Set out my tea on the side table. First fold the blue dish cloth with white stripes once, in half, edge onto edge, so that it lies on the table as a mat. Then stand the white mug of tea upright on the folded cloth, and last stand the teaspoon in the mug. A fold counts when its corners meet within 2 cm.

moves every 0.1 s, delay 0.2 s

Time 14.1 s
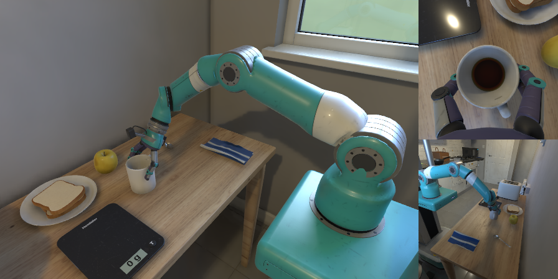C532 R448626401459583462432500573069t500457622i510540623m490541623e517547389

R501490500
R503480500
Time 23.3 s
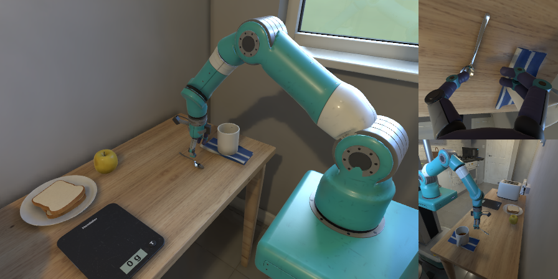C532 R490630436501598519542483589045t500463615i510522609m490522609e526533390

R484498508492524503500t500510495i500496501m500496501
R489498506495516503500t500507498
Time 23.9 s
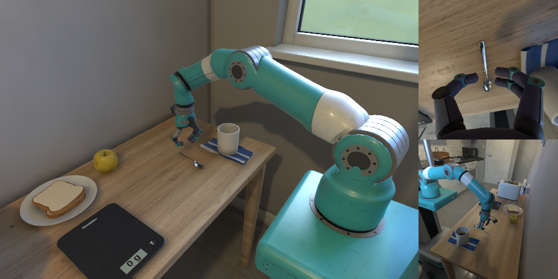C532 R480629441500600500579500561023t500478608i510516609m490516609e523549397

Rt500511494i500490495m500490495
Rt500502499i500499499m500499499
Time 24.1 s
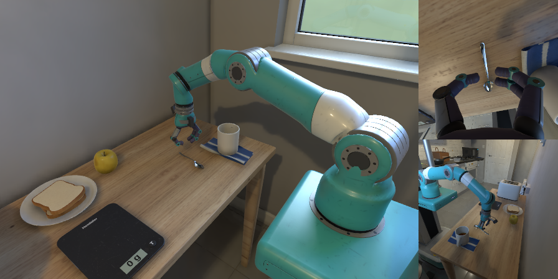C532 R480629441500600500581500559022t500480609i510516609m490516609e523549397

R500502500t500499502i500503502m500504502
R499512499500497500500t500496503
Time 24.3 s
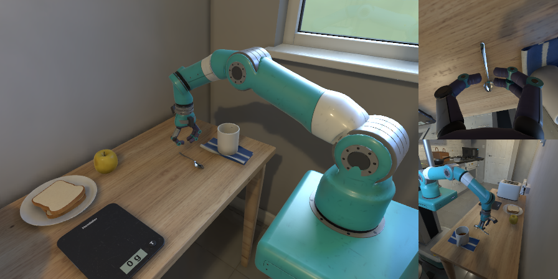C532 R480629441500600500581500559013t500485606i510512608m490512607e523549397

R498523497500495500500
R497528497500495500500
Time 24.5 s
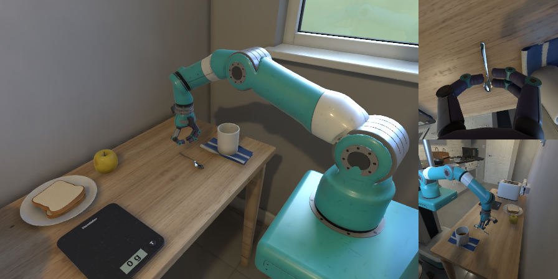C532 R480629441500600500581500559012t500486606i510512608m490512607e523549397

R498527497500496500500i500501500
R499523498
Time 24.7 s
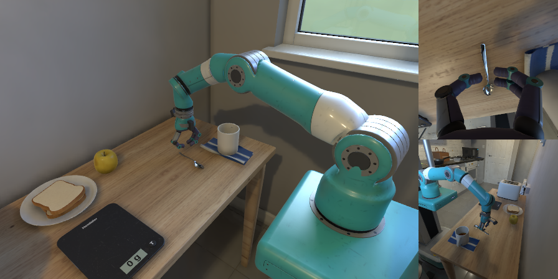C532 R480634440500600500578500562017t500484608i510515609m490515609e522552397

R500517499
R500509500
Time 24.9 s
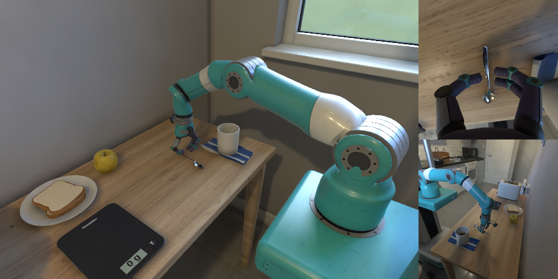C532 R479639440500600500577500564018t500483608i510515609m490516609e521555397

hold
hold
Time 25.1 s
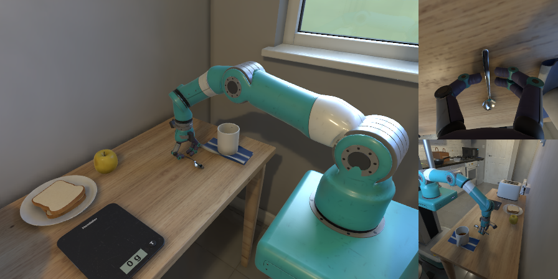C532 R479643439500600500576500565018t500483608i510515609m490516609e521558398

R500500500
Rt500505500i500496500m500496500
